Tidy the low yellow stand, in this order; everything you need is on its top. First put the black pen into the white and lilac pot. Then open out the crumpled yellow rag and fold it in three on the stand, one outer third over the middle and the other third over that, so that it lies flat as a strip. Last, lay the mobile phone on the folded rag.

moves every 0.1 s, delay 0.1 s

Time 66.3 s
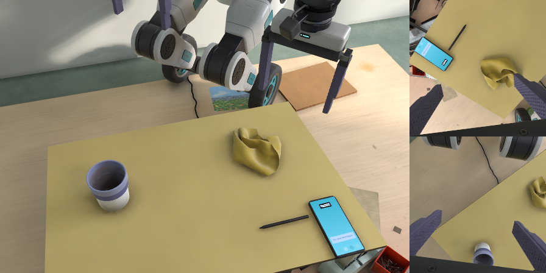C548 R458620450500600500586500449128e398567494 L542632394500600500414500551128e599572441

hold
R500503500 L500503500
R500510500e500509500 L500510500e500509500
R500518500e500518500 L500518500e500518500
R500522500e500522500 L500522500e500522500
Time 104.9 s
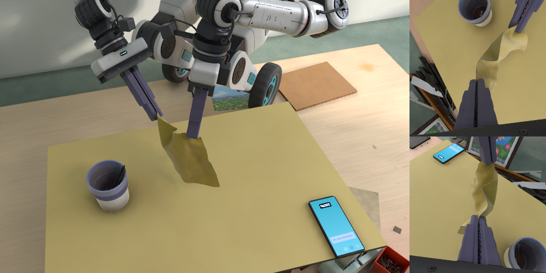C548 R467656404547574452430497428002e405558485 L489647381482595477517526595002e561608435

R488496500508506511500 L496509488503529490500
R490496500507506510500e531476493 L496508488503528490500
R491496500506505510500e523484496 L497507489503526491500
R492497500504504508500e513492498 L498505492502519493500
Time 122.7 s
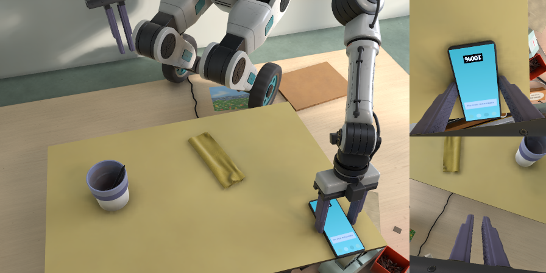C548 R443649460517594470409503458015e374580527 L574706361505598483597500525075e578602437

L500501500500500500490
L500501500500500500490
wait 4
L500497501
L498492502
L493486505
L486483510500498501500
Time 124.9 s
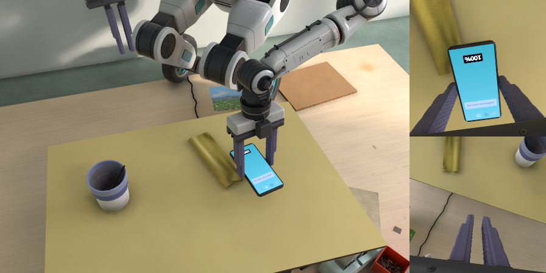C548 R443649460517594470409503458015e374580527 L525694396508598484590500544075e582608445

L459506529500496500500
L462505526500496500500
L471504519500497500500
L482503513
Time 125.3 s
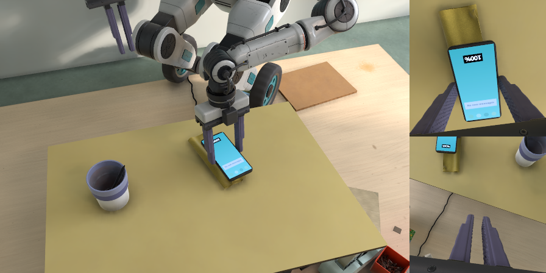C548 R443649460517594470409503458015e374580527 L507697409508598485587500550075e570617448

L491501506500499501500
hold
hold
hold
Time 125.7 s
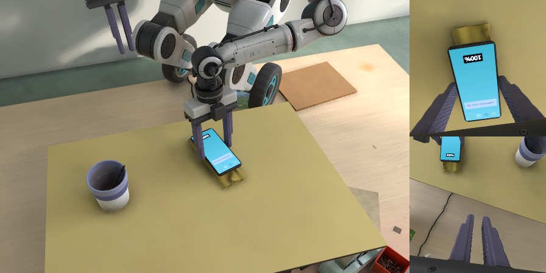C548 R443649460517594470409503458015e374580527 L502697413508598485586501551075e566618449

L501502500
L501506499
L501511499500500499500
L501513498
L500512498
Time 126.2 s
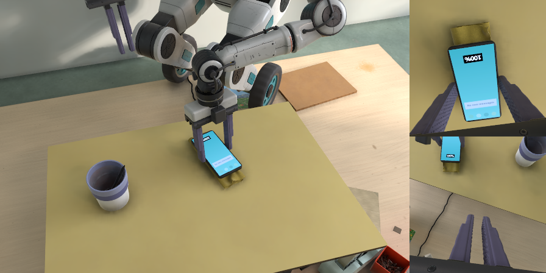C548 R443649460517594470409503458015e374580527 L503700412509598485586500552075e565619450

L499509499
L500506500
L501503500
L500501500
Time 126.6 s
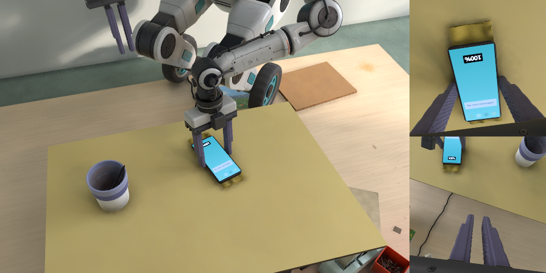C548 R443649460517594470409503458015e374580527 L503705412509598485586500551075e564620450

hold
hold
hold
L500500500501500500524
hold
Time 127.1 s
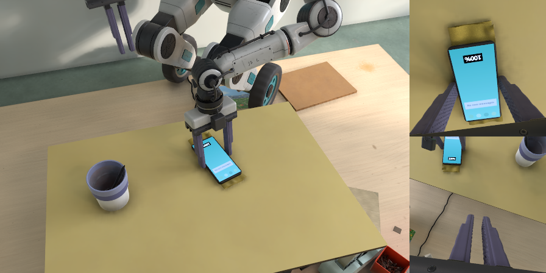C548 R443649460517594470409503458015e374580527 L503705412509598485586500551075e564620450

L500499500
hold
hold
hold
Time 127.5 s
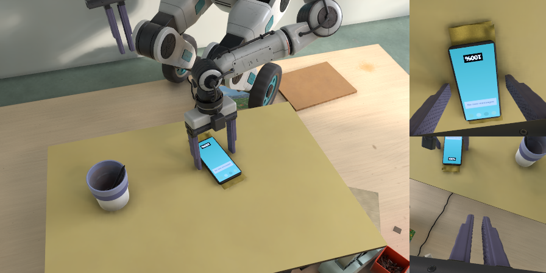C548 R443649460517594470409503458015e374580527 L503705412509599486586500551099e563620450

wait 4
L500497500
L500492501
L499485501
L498477502
L497469503
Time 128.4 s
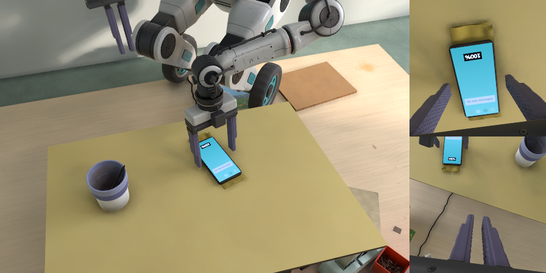C548 R443649460517594470409503458015e374580527 L503702412509599486586500551099e565619450

L497462503
L498459503
L498458504
L498464504
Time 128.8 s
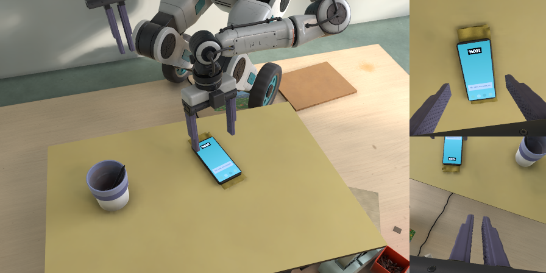C548 R443649460517594470409503458015e374580527 L501685414509599485586500551099e567616447

L498474502
L500486501
L500495500
hold
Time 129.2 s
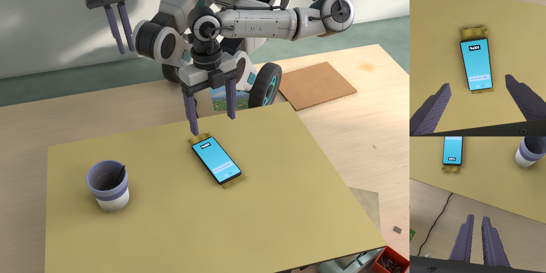C548 R443649460517594470409503458015e374580527 L501673415509599485586500551099e567614444

L500500500
hold
hold
hold
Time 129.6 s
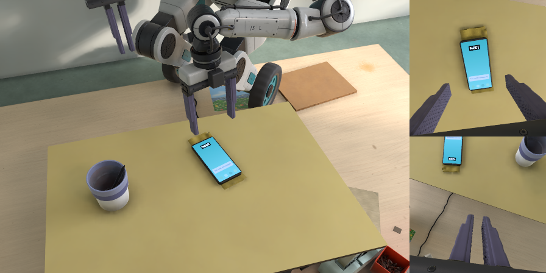C548 R443649460517594470409503458015e374580527 L501673415509599486586500551099e567614444

hold
hold
hold
hold
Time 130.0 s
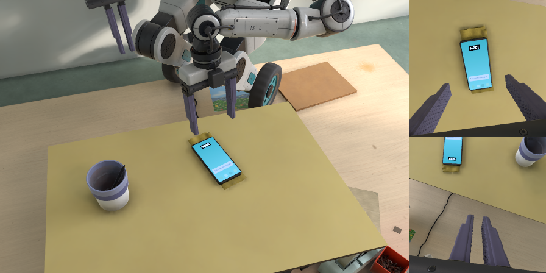C548 R443649460517594470409503458015e374580527 L501673415509599486586500551099e567614444

done
